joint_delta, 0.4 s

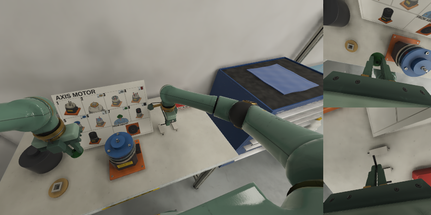R joints 60 28 -71 76 93 -102 -13, 513 -186 70, 0 -1 -100, 100 -2 0, 4. L joints 105 46 -118 114 112 -80 89, 413 214 189, 0 -1 -100, 0 -100 1, 21. Torso joints 411. Base. Camera 119 -24 630, 66 -21 -72, -31 -95 0

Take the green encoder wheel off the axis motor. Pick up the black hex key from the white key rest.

R500500500500500499500496 L365493486427355594456479 B500500500
